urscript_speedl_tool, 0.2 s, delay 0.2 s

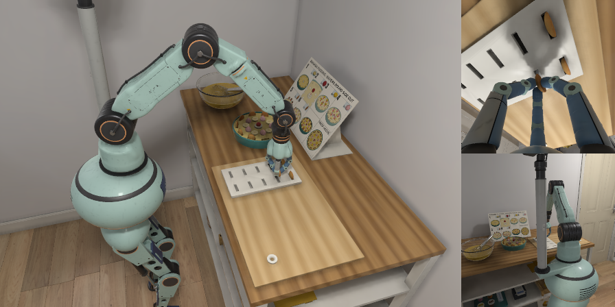R 173 854 938, 1 100 0, 74 0 -67, 8, tips 0 -12 146, 12 7 147, -10 4 145. Base. Camera 921, 0 63 77, 100 0 0

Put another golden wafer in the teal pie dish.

speedl(in_tool([0.160, -0.123, -0.081, 0.02, 0.01, -1.38]), a=5)
rq_move(255)
set_thumb([0.000, 0.000, 0.000])
set_index([-0.008, -0.003, -0.002])
set_middle([0.000, 0.000, 0.000])
set_base([0.000, 0.000, 0.00])
